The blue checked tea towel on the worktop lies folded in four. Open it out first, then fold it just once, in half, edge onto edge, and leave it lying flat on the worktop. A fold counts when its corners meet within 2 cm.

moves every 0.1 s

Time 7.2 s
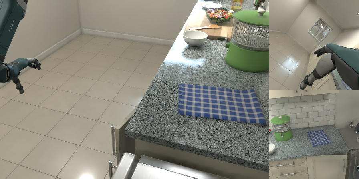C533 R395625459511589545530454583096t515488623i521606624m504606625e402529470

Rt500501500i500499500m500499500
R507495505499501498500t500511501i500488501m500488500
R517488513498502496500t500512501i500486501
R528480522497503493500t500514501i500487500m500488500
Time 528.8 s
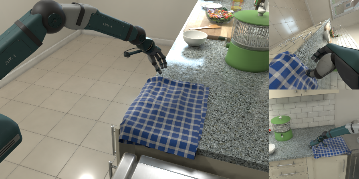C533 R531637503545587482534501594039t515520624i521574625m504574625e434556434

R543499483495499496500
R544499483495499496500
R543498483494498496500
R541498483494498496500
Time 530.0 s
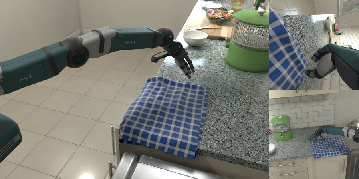C533 R559635491553581473532510594039t515520624i521574625m504574625e449585432

R503505498500498496500t500491500i500509500m500509500
R507510495500497492500
R509512493500496489500
R510511493500496489500
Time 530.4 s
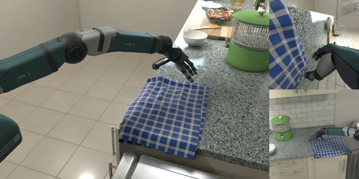C533 R562639490562574476529507595056t515511624i521582625m504582625e449580431

R510512494499497489500
R509515495499497490500
R505516497
R502515499500499497500
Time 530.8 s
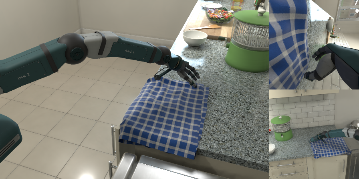C533 R566644488571567477526505596057t515511624i521583625m504583625e449580430

R500510500
hold
hold
R500500500
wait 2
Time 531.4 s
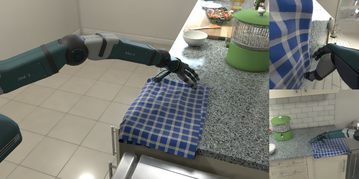C533 R566646488571566477526504596057t515511624i521583625m504583625e450581430

R501502501
R501504502
R501506502
R501505501
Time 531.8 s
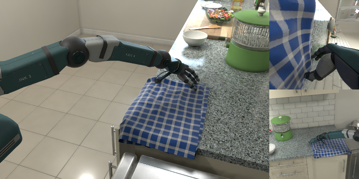C533 R566648488571566478526504596057t515511624i521583625m504583625e450583430

hold
hold
hold
R500501500
hold
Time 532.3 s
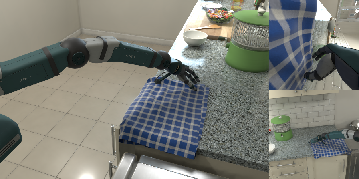C533 R566649488571566478526504596057t515511624i521583625m504583625e450584431

R500502500
hold
hold
hold
R500502500
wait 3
R502501499
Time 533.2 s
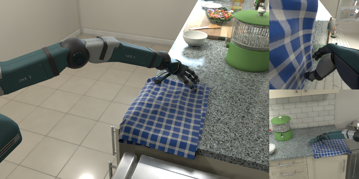C533 R566649489572566478526504596057t515511624i520582625m504583625e450584431

R504501498
R506501497i501501501
R506501497500501500500
R507501497
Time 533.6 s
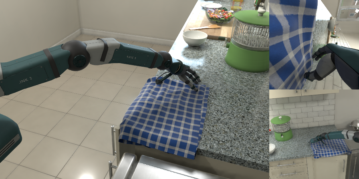C533 R568649488571566477527504596057t515511624i521583626m504583625e451587430

R506501497i501501500
hold
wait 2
Ri501500500
R502501498
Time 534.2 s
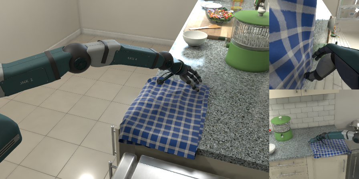C533 R569649488571566477527504596058t515511624i521583626m504583625e451589430

R504502496
R505502495
R506502495499501500500
R507502495
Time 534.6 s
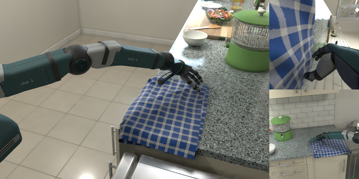C533 R570649487571566477528504596058t515511624i522584626m504583625e452590430

R507502494i500499499
R507502494
hold
hold
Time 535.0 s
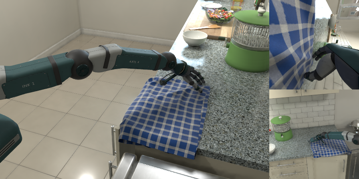C533 R572649486571566476528504596057t515511624i521583625m504583625e453594430

Ri501499501
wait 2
R501493499t500488500i500512500m500512500
R500485497500501501500t500485500i500518500m500516500
R495480488501502500500t500487500i500517499
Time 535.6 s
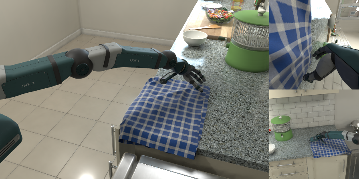C533 R572646486571566476529504596077t515501625i521594626m504593625e452592429

R489482475502504500500i500506500
R482487463503505501500i500499500
R479494456503506501500
R476496451503507501500
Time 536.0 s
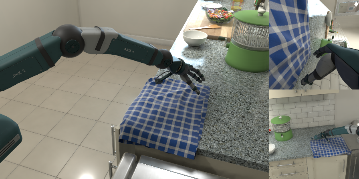C533 R566641473569567474535501594088t515495625i521599626m504599625e448569423

R475495450503508502500
R476494449503508502500
R478496451503508501500
R482504457502507501500
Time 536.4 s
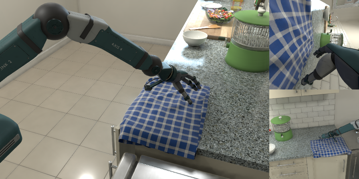C533 R556639453566569470544497590088t515495625i521599625m504599625e442553415

R488513467502506501500
R494521481
R498523491
R500515497
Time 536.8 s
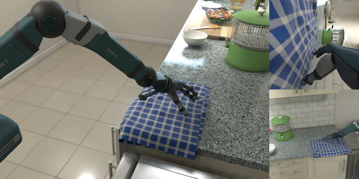C533 R552646444564570468549495587088t515495625i521599625m504599625e442552412

hold
hold
R500500500
R500501500
R500503501
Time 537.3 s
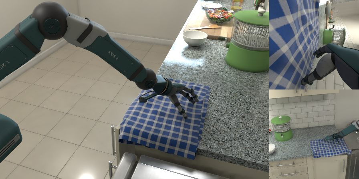C533 R552647444563570468549496587088t515495625i521599625m504599625e443553412

R500505501
R501506501
R501505501
R501503501
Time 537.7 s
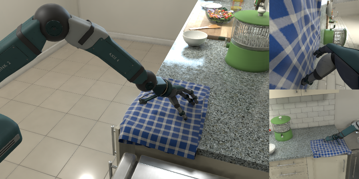C533 R552649444563570468549496587089t515495625i521599625m504599625e444554412

hold
hold
R500503500
R500504500
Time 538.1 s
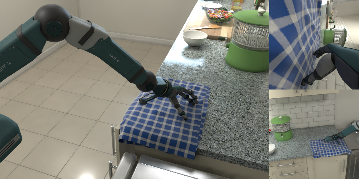C533 R552650444564570468549495587089t514495624i521599625m504599625e444554413

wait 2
Rt503500500
hold
Rt503501500
hold
R501503500t504501500
R506502498
R511501496499500499500i501499500
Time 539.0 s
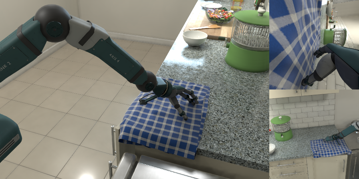C533 R553650444564570468549496587089t514494624i521599625m504599625e444555413

R515501495499500498500t504502501
R515501495499500497500
R515502496499500497500
R514503496
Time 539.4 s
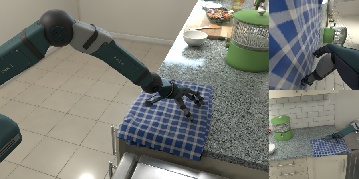C533 R559649442566567466549496587088t516495624i522598625m504599625e447558412

R514503497499500498500t502501500
R513502497499500497500
R509502498i500501500
Rt502502501
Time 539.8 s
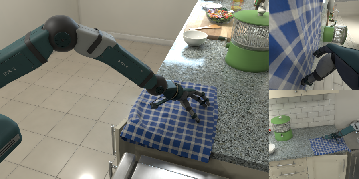C533 R564649440568565465549495587089t516495624i522598625m504599625e449561412

Rt501502501
Ri499500500
hold
hold
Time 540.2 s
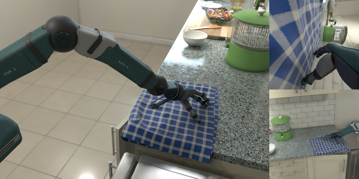C533 R564650440568565465549495587088t515495625i521599625m504599625e449561411

hold
hold
hold
Rt502501500
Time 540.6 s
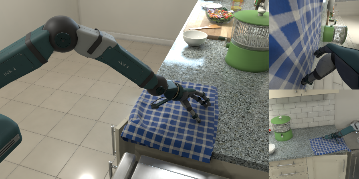C533 R564650440568565465549495587088t515496625i521599625m504599625e449561411

R503502501
R510502501500500499500t502500500
R516502501
R519502499499500498500
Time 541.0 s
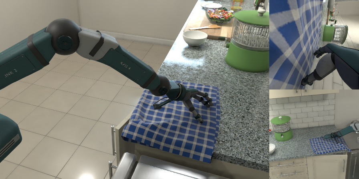C533 R567650440568564465549495587089t515494624i521599625m504599625e451564411

R519502498499500498500i501500500
R519501498499500498500
R516501499t501502500i501499500
R509501500500500499500
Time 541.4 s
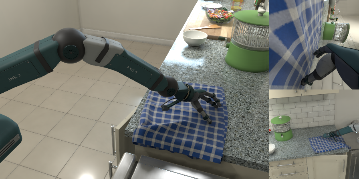C533 R575650439569562464549496587089t515495624i521599625m504599625e454570411

R503501500
hold
hold
hold
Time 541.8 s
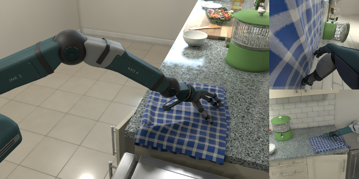C533 R576650439570562464549495587088t515495624i521598625m504599625e454571411

hold
hold
Rt501502501
Ri500501500
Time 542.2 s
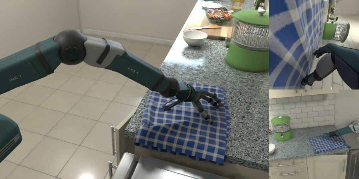C533 R576650439570562464549495587088t515495624i521598625m504599625e454571411

hold
hold
Rt501501500
hold
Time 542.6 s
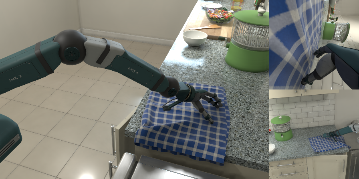C533 R576650439570562464549495587088t515496625i521599625m504599625e454571411

hold
hold
R499489501502501501500t502494499i501505499m500505500
R498476502504502503500t502493499i501506499
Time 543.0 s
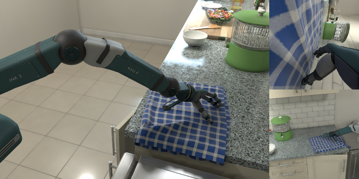C533 R575649439569563464550495587090t515495624i521600625m504600625e453570411

R498466503506504504500t501494499
R498466504507504505500t499499500i500501500
R497472507510506506500i499499501
R494480511512507508500
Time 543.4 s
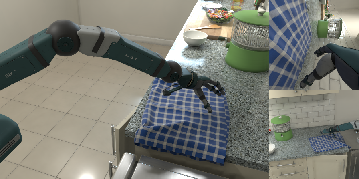C533 R574636441563571467555490583096t516490624i522605624m504603625e450563411

R492488515513508509500
R492492517514508509500
R491496517514509510500
R491496517513509510500
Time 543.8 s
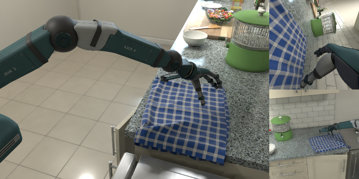C533 R570633448549584475566483573096t515490624i521604625m504603625e449561412

R491495517513509510500
R490495517513509510500
R491495517513510510500
R491495517513510510500
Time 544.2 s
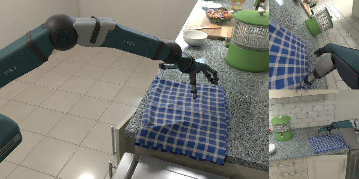C533 R566631455534593486578481560096t515490624i521604625m504603625e448561414

R491495517512510509500
R491495517512510509500
R491496516512511509500
R492498516513512509500
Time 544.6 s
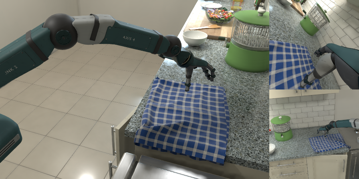C533 R562630462520598499588483544096t515490624i521604625m504603625e447561416

R492501514513512507500
R493502513513512505500
R493504511514512504500
R494505511514512503500
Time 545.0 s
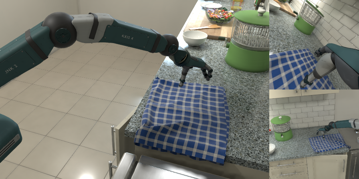C533 R559631468513598515596484525096t515490624i521604625m504603625e446561418

R495506510514512502500
R495506510515511501500
R494506511515511502500
R494507511515511502500
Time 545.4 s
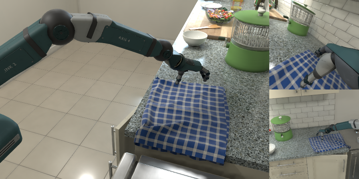C533 R556633473514593533599484505096t515490624i521604625m504603625e445559418

R495506511515511502500
R495506510516511502500
R495506510516510503500
R495509510515510503500
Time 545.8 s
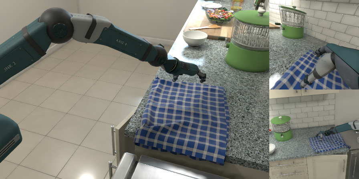C533 R554635478517585551598488487096t515490624i521604625m504603625e444558420

R495516509513508502500
R496524507511507502500
R498527504507504501500
R500524501503502501500
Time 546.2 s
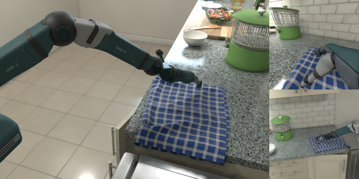C533 R553643481520576561597494476096t515490624i521604625m504603625e445562421

R501515500
hold
hold
hold
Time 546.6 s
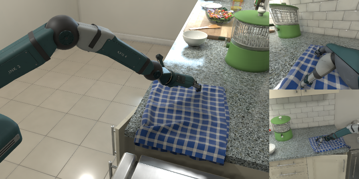C533 R553647481520576562597494475096t515490624i521604625m504603625e447564422

R500502500
R500505500
R500507500
R500506500
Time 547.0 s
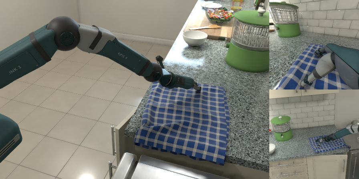C533 R553649481520576562597494476096t515490624i521604625m504603625e447565422

R500504500
hold
hold
R500502500
R499503500
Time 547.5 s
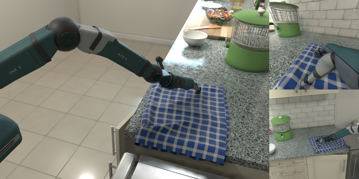C533 R553649481520576562597494476096t516490624i521604625m505603625e447566422

Rt499500500m499501500
hold
Rm498500501
Rt498500500
Rm497500501
hold
R500503501t498499500
R503503506501500500500t498499500
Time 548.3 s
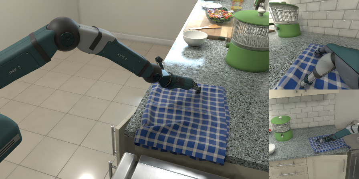C533 R553649481521576562597493476096t515490624i521604625m504603626e447565422

R505503511503501500500m497501500
R507503514504501500500t498500500
R506503515503500500500m499500499
R506503516503500500500
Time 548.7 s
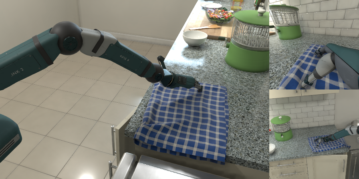C533 R556649486522573565596493475096t514490624i521604625m503604625e448569424

R507503516504500499500
R507503516504500499500t500501500
R507503514504500499500m500500501
R505503510t500501500m501500501
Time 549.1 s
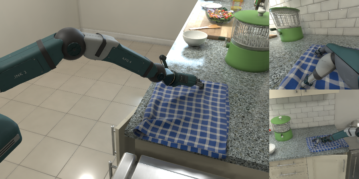C533 R559649491524569568596493474096t514490623i521604625m503604625e450574426

R502503505501500500500
hold
Rm500499500
Rt500501500
R500502502m500498500
R502502506501500500500
R505503511503500499500t500500499
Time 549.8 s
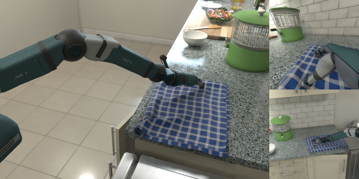C533 R560649492524569569596493474096t515491623i521604625m504604625e450576427

R507503515504500499500
R507503516504500499500t500501499m499499501
R507503516504500499500t500503501
R507503515503500499500t500505502
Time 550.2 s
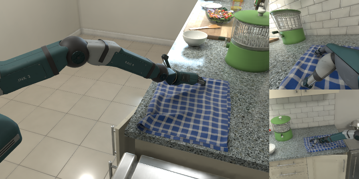C533 R563650498525564572596492473096t516492623i521604625m505604625e451583429

R504503511502500500500
hold
Rt499501500
hold
Rt498500499
